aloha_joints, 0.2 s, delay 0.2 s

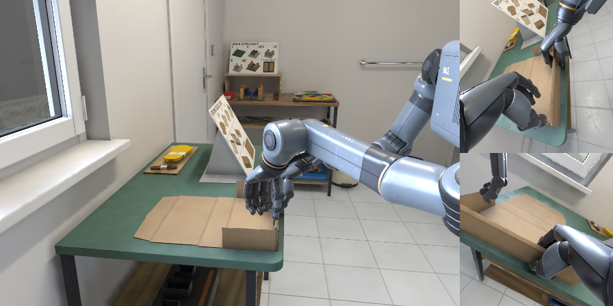R joints 11 25 -42 110 3 -66 56, 534 -57 24, 3 21 -98, 100 0 3, 3, tips 17 36 122, 24 55 123, 6 56 124, -13 57 120. L joints 37 51 -45 111 64 -65 1, 549 110 97, -9 7 -99, -59 80 11, 35, tips 17 -20 124, 26 -75 125, 6 -67 125, -15 -71 121. Torso joints 630. Base. Camera 514 920 489, 15 -94 -29, -99 -16 -1
[0.644, 0.897, -0.782, 1.935, 1.109, -1.140, 0.021, 0.36, 0.017, -0.020, 0.124, 0.026, -0.075, 0.125, 0.006, -0.067, 0.125, -0.015, -0.071, 0.121, 0.198, 0.439, -0.730, 1.914, 0.053, -1.158, 0.984, 0.03, 0.017, 0.036, 0.122, 0.024, 0.055, 0.123, 0.006, 0.056, 0.124, -0.013, 0.057, 0.120, 0.630, 0.000, 0.000, 0.000]

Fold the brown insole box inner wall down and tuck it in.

[0.620, 0.856, -0.803, 1.981, 0.909, -1.215, 0.400, 0.21, 0.017, -0.026, 0.124, 0.025, -0.065, 0.125, 0.006, -0.058, 0.125, -0.014, -0.063, 0.121, 0.213, 0.435, -0.724, 1.908, 0.092, -1.194, 0.972, 0.00, 0.021, 0.063, 0.110, 0.023, 0.039, 0.116, 0.006, 0.047, 0.120, -0.014, 0.055, 0.119, 0.630, 0.000, 0.000, 0.000]
